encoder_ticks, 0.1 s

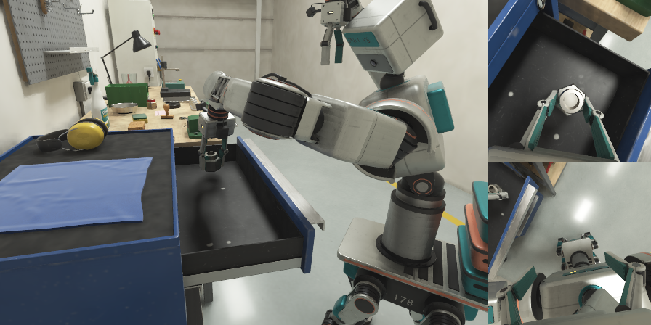R joints 167 1 -78 75 -91 142 -145, 360 44 1198, -6 0 -100, 0 -100 0, 144. L joints -28 120 60 109 -101 83 173, 642 342 889, 27 -14 -95, -47 -88 0, 55. Torso joints 124. Camera 80 1063 1248, 48 -80 -37, -85 -52 1
3948,2059,1158,2903,1017,3658,404,144,1734,3415,2726,3287,899,2995,4014,55,124

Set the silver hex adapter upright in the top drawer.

3938,2062,1160,2909,1018,3653,410,144,1653,3393,2808,3291,849,3026,4011,43,127
